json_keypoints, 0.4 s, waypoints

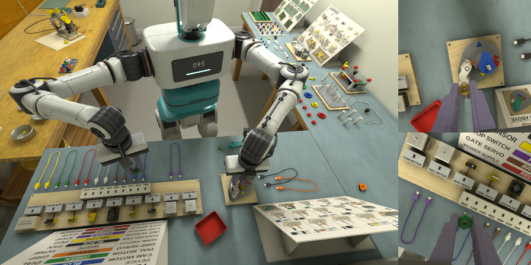R 391 -321 198, 0 0 -100, 2 -100 0, 23. L 536 12 141, 0 0 -100, 26 97 0, 17. Base. Camera 709 -224 782, -54 23 -81, 36 93 2
{"right": {"points": [390.5, -320.9, 317.7, 390.3, -299.8, 197.7, 391.3, -342.5, 197.7]}, "left": {"points": [535.9, 11.9, 260.6, 540.5, 29.9, 140.6, 530.9, -5.6, 140.6]}, "base": [0.0, 0.0, 0.000]}

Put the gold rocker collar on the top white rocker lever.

{"right": {"points": [390.6, -320.9, 317.7, 390.7, -310.9, 197.7, 391.2, -331.4, 197.7]}, "left": {"points": [536.2, 11.7, 240.7, 538.8, 21.7, 120.8, 533.5, 2.1, 120.7]}, "base": [-0.1, 0.0, 0.000]}
